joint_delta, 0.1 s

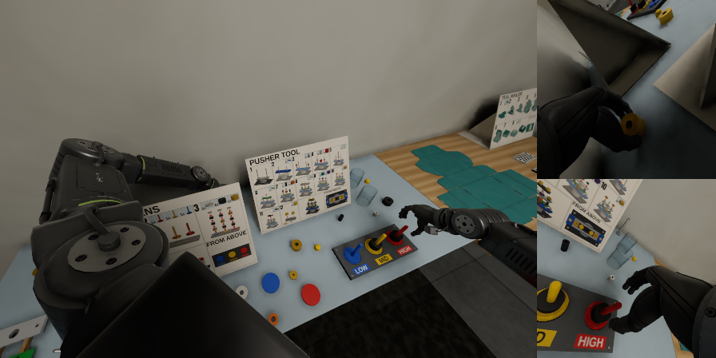R joints 78 36 -99 71 83 -35 3, 643 -164 115, 0 0 -100, 82 57 0, 51, tips 13 7 105, 20 71 105, 5 71 105, -8 34 53, -18 33 48. L joints 67 82 -113 87 150 -23 -87, 402 447 21, 0 0 -100, -77 64 0, 33, tips 13 -14 104, 20 -59 105, 5 -59 105, -8 -34 55, -18 -33 49. Torso joints 836. Base. Head 35 46. Camera 120 47 657, 57 40 -72, 57 -82 0

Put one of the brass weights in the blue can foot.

R531494488563441475604501t500499500i500500500m500500500r500500502l500500501 L502501499501497500503484t501483497i499507498m500505498r500500498l501500499 B500500500
